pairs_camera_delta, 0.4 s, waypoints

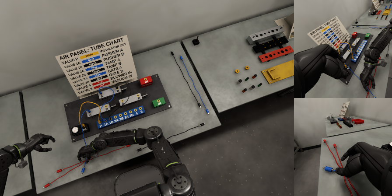R -371 368 1107, -20 88 43, -96 -26 7, 14, tips 12 21 105, 13 58 105, 5 37 62, -8 34 56, -18 33 50. L -440 215 868, 41 42 81, -26 91 -33, 14, tips 12 -21 105, 13 -58 105, 6 -37 63, -9 -34 56, -18 -33 50. Base. Camera 1220, -1 -35 -94

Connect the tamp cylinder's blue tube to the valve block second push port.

R: position x=-11 y=+49 z=+12 rotation rx=+0.1 ry=+0.1 rz=+0.0 grip=-2 thumb thumb_x=+0 thumb_y=+1 thumb_z=+0 index index_x=+0 index_y=+0 index_z=+0 middle middle_x=+0 middle_y=+0 middle_z=+0 ring ring_x=+0 ring_y=+0 ring_z=+0 little little_x=+0 little_y=+0 little_z=-1 | L: position x=+0 y=+0 z=+0 grip=-1 thumb thumb_x=+0 thumb_y=+0 thumb_z=+0 index index_x=-1 index_y=+0 index_z=+0 middle middle_x=+0 middle_y=+0 middle_z=+0 ring ring_x=+0 ring_y=+0 ring_z=-1 little little_x=+0 little_y=+0 little_z=+0 | base forward=+0 left=+0 turn_left=+0.0
